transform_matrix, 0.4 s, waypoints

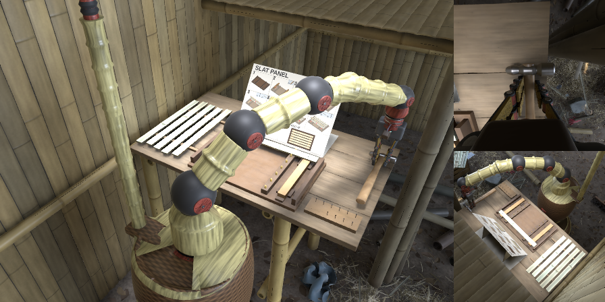R 718 -382 821, -1 1 -100, 1 -100 -1, 24. Base. Camera -522 -485 1713, 66 44 -61, 54 -84 -2
matrix: 1.000 0.010 -0.009 0.718 0.011 -1.000 0.009 -0.382 -0.009 -0.009 -1.000 0.821; gripper: 0.024
base: 0.000 0.000 0.000

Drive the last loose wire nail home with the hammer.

matrix: 1.000 0.011 -0.004 0.719 0.011 -1.000 0.006 -0.382 -0.004 -0.006 -1.000 0.805; gripper: 0.000
